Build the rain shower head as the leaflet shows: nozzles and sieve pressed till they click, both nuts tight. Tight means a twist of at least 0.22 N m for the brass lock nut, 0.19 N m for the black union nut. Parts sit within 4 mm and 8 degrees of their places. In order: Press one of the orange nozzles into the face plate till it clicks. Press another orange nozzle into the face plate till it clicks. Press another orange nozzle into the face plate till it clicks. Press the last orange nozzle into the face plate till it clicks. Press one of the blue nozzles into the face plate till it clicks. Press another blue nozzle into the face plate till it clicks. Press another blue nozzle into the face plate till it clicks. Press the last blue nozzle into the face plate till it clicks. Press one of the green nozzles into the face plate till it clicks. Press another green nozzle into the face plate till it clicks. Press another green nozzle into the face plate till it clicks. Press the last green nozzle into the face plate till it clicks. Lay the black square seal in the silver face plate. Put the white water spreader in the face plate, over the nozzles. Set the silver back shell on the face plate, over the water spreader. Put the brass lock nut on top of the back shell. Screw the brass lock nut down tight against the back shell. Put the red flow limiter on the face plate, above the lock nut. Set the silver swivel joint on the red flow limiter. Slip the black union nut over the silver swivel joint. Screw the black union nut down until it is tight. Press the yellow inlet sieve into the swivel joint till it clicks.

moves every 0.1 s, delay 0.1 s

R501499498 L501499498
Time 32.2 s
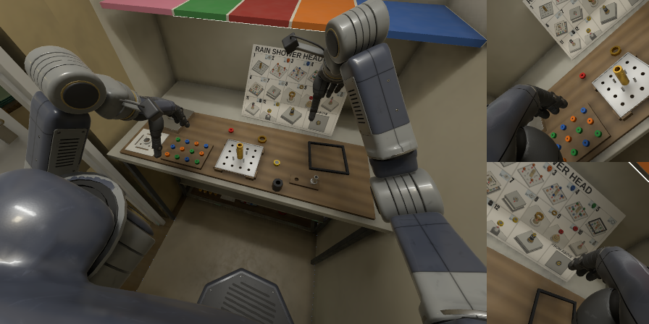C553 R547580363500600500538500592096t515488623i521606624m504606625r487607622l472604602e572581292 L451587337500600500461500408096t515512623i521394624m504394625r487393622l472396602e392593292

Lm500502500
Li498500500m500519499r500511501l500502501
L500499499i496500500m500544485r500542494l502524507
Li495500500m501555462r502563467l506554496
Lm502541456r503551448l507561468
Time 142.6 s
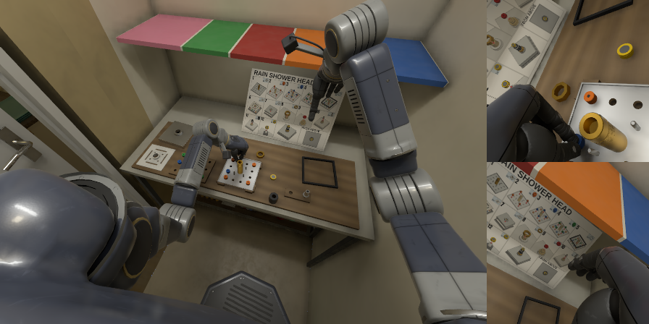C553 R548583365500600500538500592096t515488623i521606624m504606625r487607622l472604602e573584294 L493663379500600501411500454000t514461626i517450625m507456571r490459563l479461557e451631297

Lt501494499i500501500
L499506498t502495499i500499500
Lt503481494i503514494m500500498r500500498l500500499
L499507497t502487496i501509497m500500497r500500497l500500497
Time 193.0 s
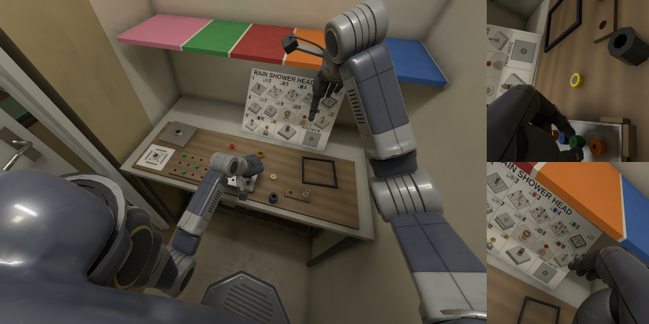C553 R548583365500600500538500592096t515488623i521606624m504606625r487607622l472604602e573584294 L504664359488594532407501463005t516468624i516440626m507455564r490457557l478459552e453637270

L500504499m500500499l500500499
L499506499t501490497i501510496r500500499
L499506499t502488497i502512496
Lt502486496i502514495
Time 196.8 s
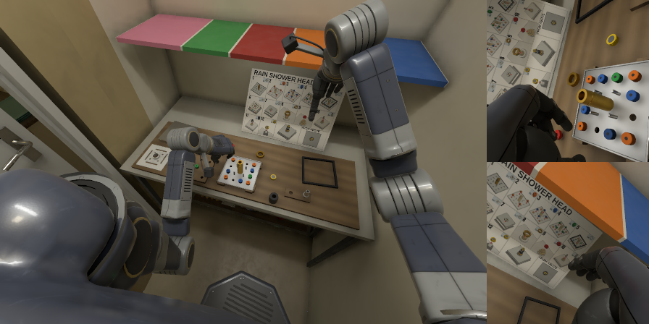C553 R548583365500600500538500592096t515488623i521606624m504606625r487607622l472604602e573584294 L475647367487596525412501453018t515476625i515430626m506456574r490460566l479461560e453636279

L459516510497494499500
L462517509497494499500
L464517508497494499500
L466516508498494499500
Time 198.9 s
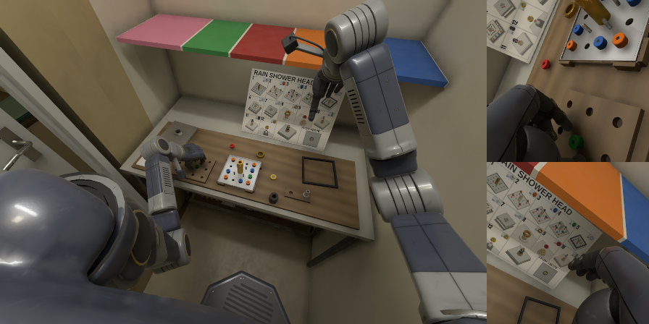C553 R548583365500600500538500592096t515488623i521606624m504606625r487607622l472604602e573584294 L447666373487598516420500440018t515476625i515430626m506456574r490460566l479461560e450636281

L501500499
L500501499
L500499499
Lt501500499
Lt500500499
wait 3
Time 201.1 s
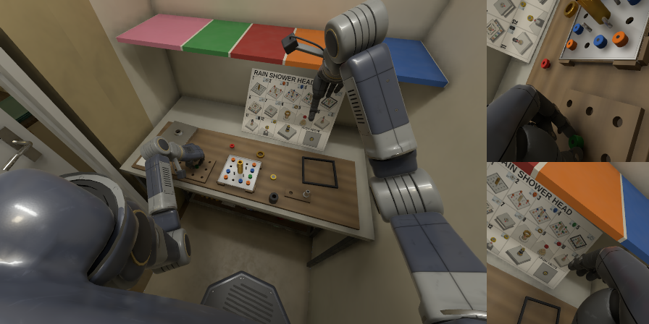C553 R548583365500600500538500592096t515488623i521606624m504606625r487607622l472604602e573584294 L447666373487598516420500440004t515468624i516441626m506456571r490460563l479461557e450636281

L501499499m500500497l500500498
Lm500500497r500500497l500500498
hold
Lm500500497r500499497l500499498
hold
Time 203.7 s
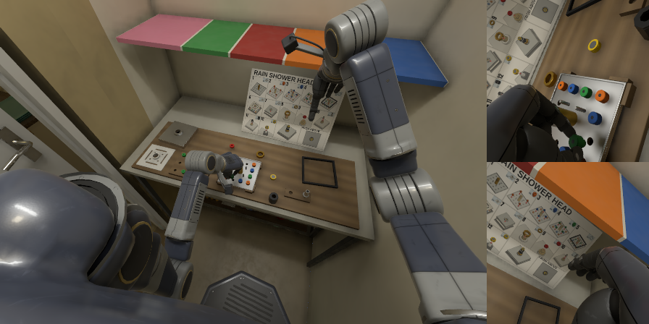C553 R548583365500600500538500592096t515488623i521606624m504606625r487607622l472604602e573584294 L486661356488598517421501439004t516467624i516440626m507455562r490458556l478458551e453638264

hold
hold
L500500500
L501501501
L501501500
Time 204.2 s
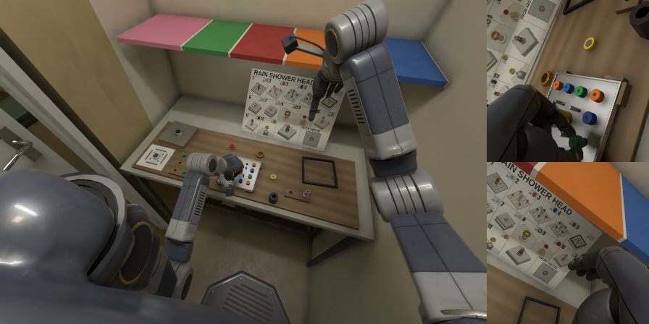C553 R548583365500600500538500592096t515488623i521606624m504606625r487607622l472604602e573584294 L486662356487598517420500439004t516467624i516440626m507455562r490458556l478458551e453638264

hold
hold
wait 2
L500500500
L501501500
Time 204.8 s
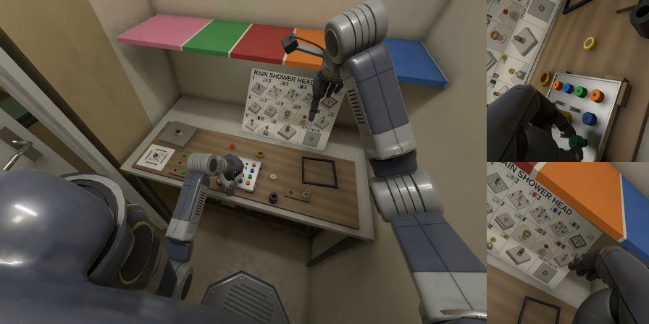C553 R548583365500600500538500592096t515488623i521606624m504606625r487607622l472604602e573584294 L487663356487598517420500439004t516467624i516440626m507455562r490458556l478458551e453638264

hold
L500501499
L500502499
L500502499
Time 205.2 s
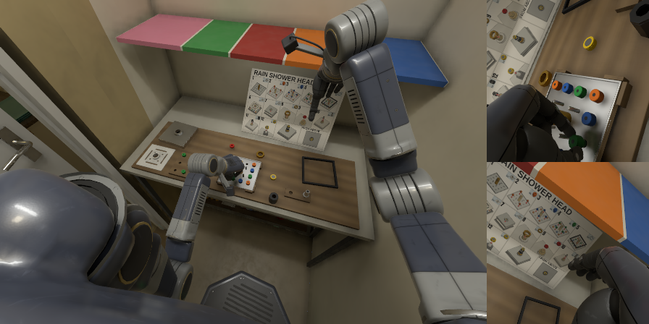C553 R548583365500600500538500592096t515488623i521606624m504606625r487607622l472604602e573584294 L487664357487598517420500439004t516467624i516440626m507455562r490458556l478458551e453638264

L500502499
L500502499
L500502499t502490497i501511496r500499499
L500503499
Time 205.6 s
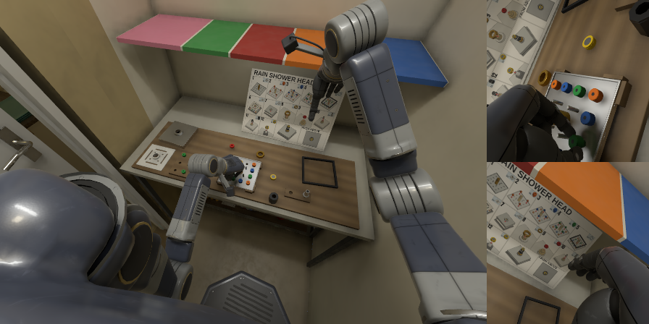C553 R548583365500600500538500592096t515488623i521606624m504606625r487607622l472604602e573584294 L487664357488598517420500439004t515467624i516440626m507455562r490458556l478458551e453638264

L500499499
hold
hold
hold
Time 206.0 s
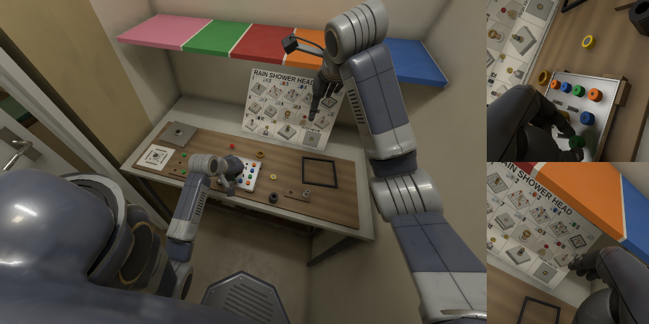C553 R548583365500600500538500592096t515488623i521606624m504606625r487607622l472604602e573584294 L487664357487598517420500439004t516468624i516441625m507455562r490457555l478458551e453638264

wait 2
L500500498t502485495i502514495m500500501r499500501l500500501
L500502498t502480493i503518492
L500505498i503519492
L500507498
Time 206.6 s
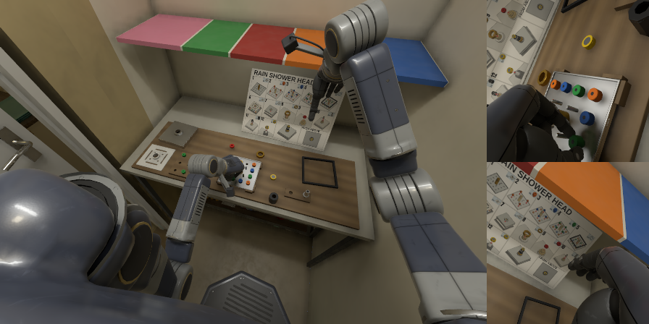C553 R548583365500600500538500592096t515488623i521606624m504606625r487607622l472604602e573584294 L487665357488598517420501439004t516467624i516441625m507455563r490457556l478458551e453638263

L500506498r500499499l500500499
L500505498
L500505498
L500505498
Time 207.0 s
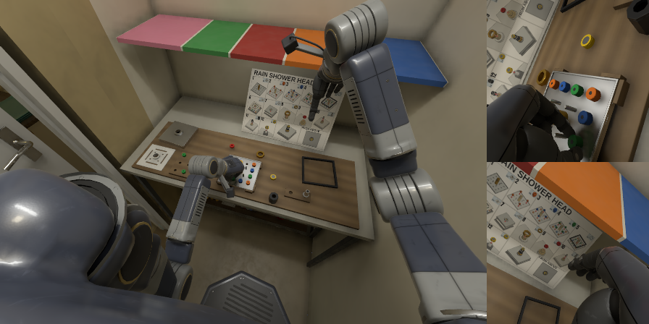C553 R548580362500600500539500592096t515488623i521606624m504606625r487607622l472604602e573581291 L487662354488598518420501440004t515467624i516441625m507455563r489457556l478458551e453634260

L500505497
hold
L500505498
L500506498
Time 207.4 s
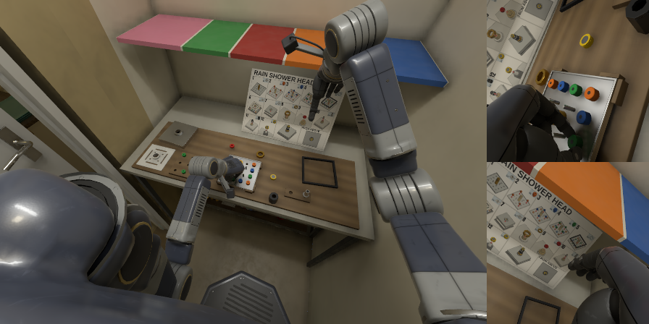C553 R548580362500600500539500592096t515488623i521606624m504606625r487607622l472604602e573581291 L487663354488598518420501440003t515467624i516441625m507455563r490457556l478458551e453634260

hold
hold
L500501499t503489497i502511497
Lt500499500i500501500
L500500499t500501500i500499500
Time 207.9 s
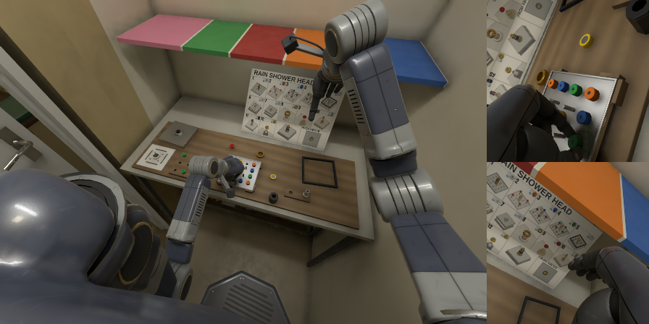C553 R548580362500600500539500592096t515488623i521606624m504606625r487607622l472604602e573581291 L487662354487598517420500440004t515467624i516441625m507455563r490457556l478458550e453634260

L500499499t500502500i500497500
L500495499t500503500i500497500
L500492498t500503500i500497500
L500489498i500497500m500501502r500501501l500501501
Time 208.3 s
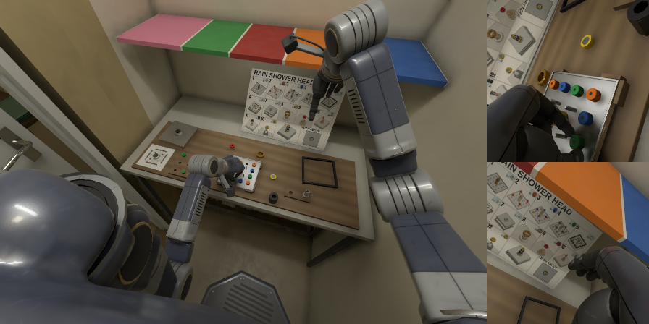C553 R548583365500600500538500592096t515488623i521606624m504606625r487607622l472604602e573584294 L487664357488598517420500439009t515470624i516438625m507455563r490457556l478458550e453638263

L499489499i499497500m500499504r500501502l501503503
L499493499t500501500m500500505r500502506l501501504
L500497499m500500503r500501504l501502504
Lm500503505r500501506l501501505
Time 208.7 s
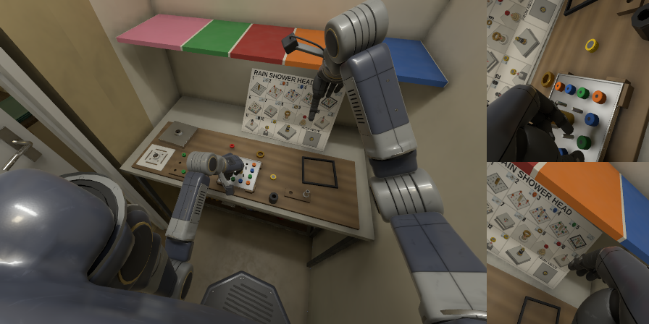C553 R548583365500600500538500592096t515488623i521606624m504606625r487607622l472604602e573584294 L487661356487598517420500439012t515472624i515434625m507455567r490459560l478460554e453638264

Lm500502505r500501505
L499498500t500504500i500496500m499500505r500502503l500499503
L493494500m499500502r500500502l500500502
L485490501499501499500m500499502r500500501
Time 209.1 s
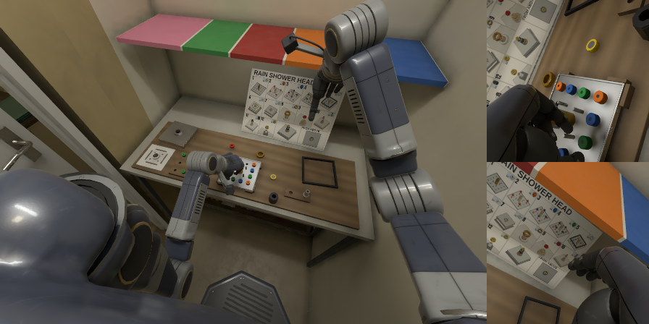C553 R548583365500600500538500592096t515488623i521606624m504606625r487607622l472604602e573584294 L486661357487598517420500439015t515474624i515432626m506457573r490460565l478461558e453638265

L473492504497502499500
L463497507497502498500
L459500508497502498500
L459500507497502498500
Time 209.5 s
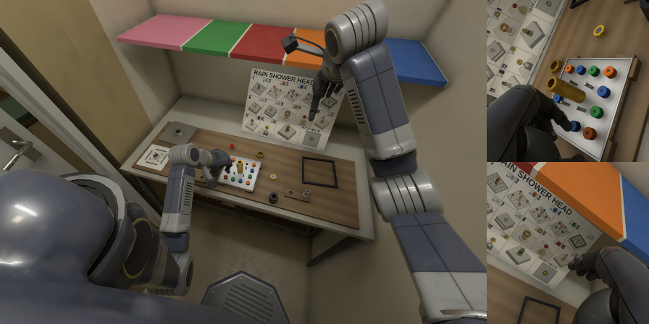C553 R548583365500600500538500592096t515488623i521606624m504606625r487607622l472604602e573584294 L473658359490599514419500441018t515476624i515430626m507456574r490460566l478461559e454638268

L458499507496502498500
L457499507496503498500
L458499508495503497500
L458499508495503497500
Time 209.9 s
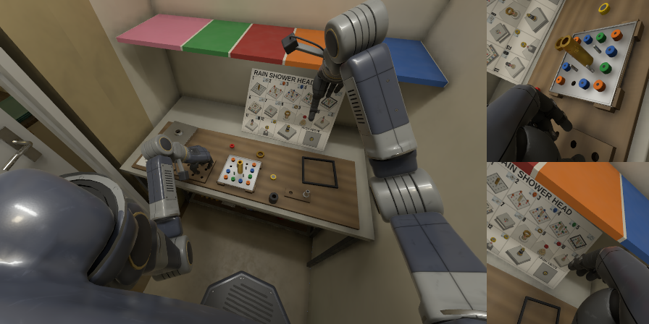C553 R548583365500600500538500592096t515488623i521606624m504606625r487607622l472604602e573584294 L455658362494599508417500445018t515476624i515430626m507456574r490460566l478461559e452637277

L458499508495504497500
L461500507495504497500
L471505505
L483510502498501500500
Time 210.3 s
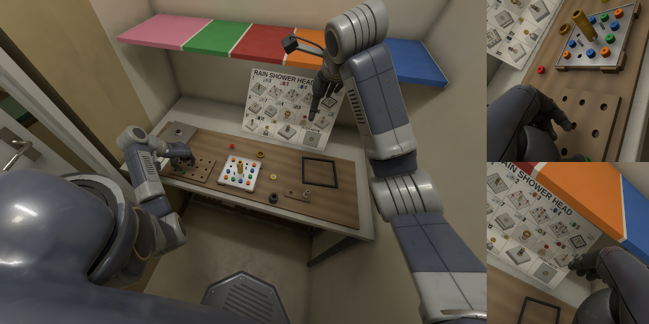C553 R548583365500600500538500592096t515488623i521606624m504606625r487607622l472604602e573584294 L437659366500600501414501449018t515476624i515430626m507456574r490460566l478461559e446633290

L493507500
L499502499500500500500
hold
hold
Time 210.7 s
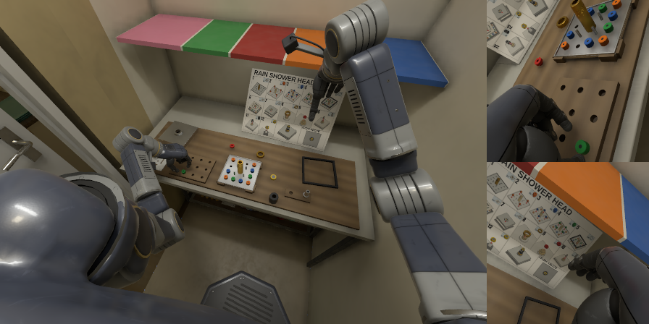C553 R548583365500600500538500592096t515488623i521606624m504606625r487607622l472604602e573584294 L434662366500600500413500450018t515476624i515430626m507456574r490460566l478461559e444632292

L500499499
L500501499
L500504499
L500505499
L500504499
